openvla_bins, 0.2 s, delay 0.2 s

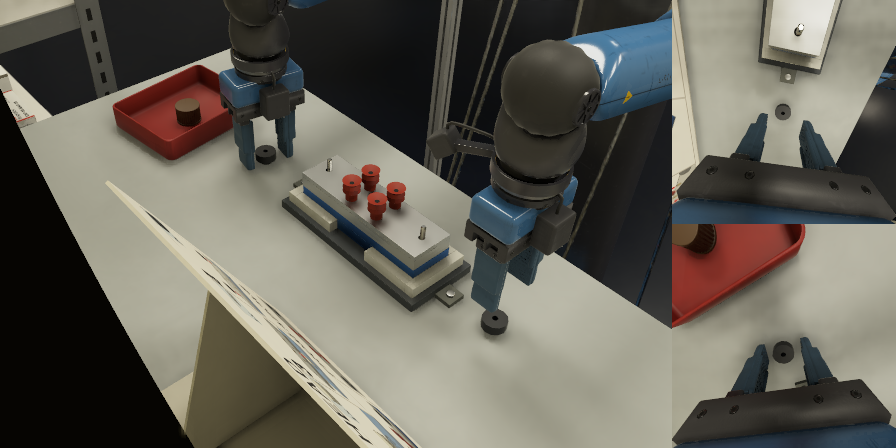R -93 -97 989, -1 74 67, 86 -33 38, 46. L 168 58 741, -1 74 67, 76 -43 49, 46. Base. Camera 608, 1 -74 -67

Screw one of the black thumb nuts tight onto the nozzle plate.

128 128 128 128 128 128 125 128 137 136 128 128 128 124 128 128 128
